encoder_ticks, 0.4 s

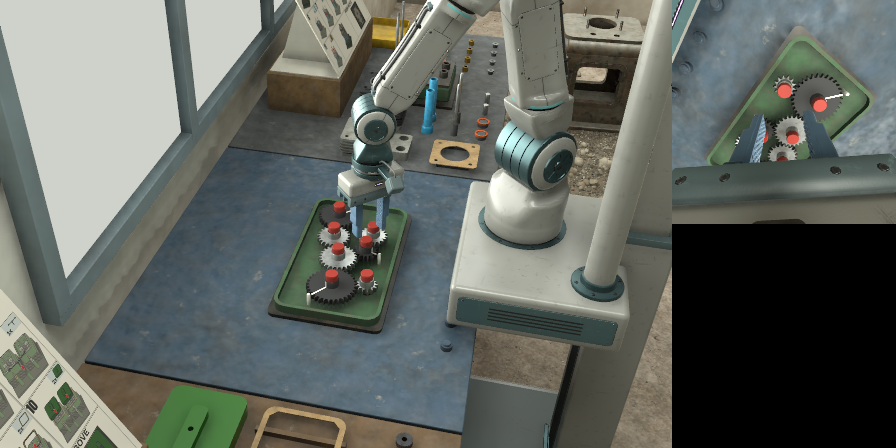R joints -45 8 -23 142 5 31 65, 335 117 165, 0 -1 -100, 73 68 0, 41. Torso joints 518. Base. Camera 121 1267 1039, 19 -78 -60, -97 -24 1
1537,2140,1789,3660,2108,2401,2784,41,518,0,0,2048

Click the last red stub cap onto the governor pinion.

done
